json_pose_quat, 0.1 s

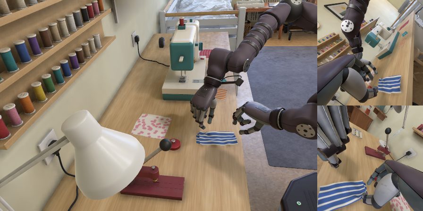R 689 59 72, 0 -1 -100, 53 85 -1, 12, tips 15 21 139, 15 60 140, 6 35 79, -9 32 69, -22 32 62. L 576 112 108, 51 -23 -83, -54 66 -52, 10, tips 15 -23 139, 15 -61 140, 7 -35 80, -9 -32 70, -22 -31 62. Camera 677 841 674, 20 -81 -55, -98 -18 -8
{"right": {"position": [0.689, 0.059, 0.072], "rotation": [0.001, 0.277, 0.961, -0.004], "gripper": 0.012, "thumb": [0.015, 0.021, 0.139], "index": [0.015, 0.060, 0.140], "middle": [0.006, 0.035, 0.079], "ring": [-0.009, 0.032, 0.069], "little": [-0.022, 0.032, 0.062]}, "left": {"position": [0.576, 0.112, 0.108], "rotation": [0.207, -0.354, 0.888, -0.209], "gripper": 0.010, "thumb": [0.015, -0.023, 0.139], "index": [0.015, -0.061, 0.140], "middle": [0.007, -0.035, 0.080], "ring": [-0.009, -0.032, 0.070], "little": [-0.022, -0.031, 0.062]}}

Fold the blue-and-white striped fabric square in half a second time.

{"right": {"position": [0.695, 0.053, 0.069], "rotation": [0.001, 0.153, 0.988, -0.002], "gripper": 0.010, "index": [0.015, 0.060, 0.141], "little": [-0.022, 0.032, 0.063]}, "left": {"position": [0.578, 0.101, 0.107], "rotation": [0.144, -0.276, 0.939, -0.148], "little": [-0.022, -0.031, 0.063]}}
